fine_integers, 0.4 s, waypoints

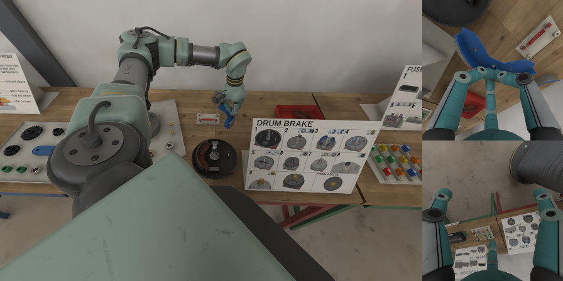R 363 -405 459, 0 0 -100, 0 100 0, 142, tips 0 -82 147, 71 41 147, -71 41 147. L 498 387 158, 6 -1 -100, -43 90 -3, 1, tips 0 7 144, 7 2 140, -6 -9 145. Base. Head 48 54. Camera 75 55 675, 39 44 -81, 74 -67 0
36280,-40536,45917,-43,-31409,-3,14210,0,-8183,14668,7074,4073,14674,-7075,4074,14673,49791,38698,15826,-6807,30070,-327,102,0,738,14401,665,150,13984,-636,-938,14461,0,0,0,8364,9418

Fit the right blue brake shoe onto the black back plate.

36211,-40559,45816,-28,-31406,-11,14210,0,-8180,14669,7073,4070,14675,-7073,4070,14675,39772,28435,12773,-4137,30578,-402,2609,0,-1614,12670,-1732,945,12089,2056,1766,11564,-16,19,-5,8362,9420
